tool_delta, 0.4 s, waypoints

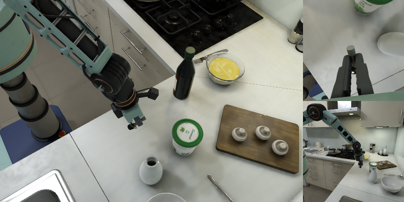R -16 675 361, 29 95 -7, 36 -17 -91, 8. Camera 794, 2 83 55, 100 -3 0

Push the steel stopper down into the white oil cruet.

R504559461494565479492
